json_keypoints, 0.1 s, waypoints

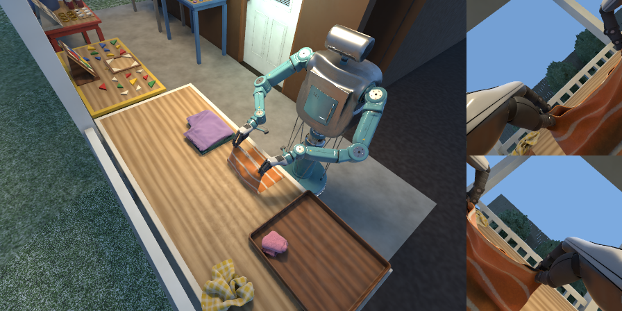R 678 -107 947, 65 8 -75, 75 9 66, 0, tips 14 39 125, 22 50 126, 6 50 126. L 686 123 946, 65 -11 -75, -74 13 -66, 0, tips 19 -39 126, 26 -51 126, 4 -47 125. Base. Camera 1275 599 1970, -40 -49 -77, -80 60 4
{"right": {"points": [599.9, -117.4, 1037.4, 671.0, -108.4, 940.6, 685.9, -106.5, 953.8], "thumb": [14.4, 38.9, 125.2], "index": [22.4, 49.8, 125.5], "middle": [5.6, 49.9, 126.4]}, "left": {"points": [608.4, 135.9, 1036.6, 678.8, 123.9, 939.6, 693.7, 121.4, 952.7], "thumb": [18.6, -38.5, 125.8], "index": [25.7, -51.1, 125.9], "middle": [4.3, -47.1, 125.4]}, "base": [0.0, 0.0, 0.000]}

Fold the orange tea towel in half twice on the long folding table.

{"right": {"points": [561.8, -119.2, 1023.1, 631.0, -108.2, 925.2, 646.1, -105.8, 938.1], "thumb": [17.5, 65.9, 113.6], "index": [19.0, 33.0, 117.9], "middle": [4.8, 39.4, 120.3]}, "left": {"points": [569.4, 135.1, 1021.7, 638.2, 124.6, 923.4, 653.3, 122.5, 936.3], "thumb": [17.6, -67.2, 113.0], "index": [19.5, -35.1, 117.9], "middle": [5.3, -38.6, 120.1]}, "base": [0.5, 0.1, 0.000]}
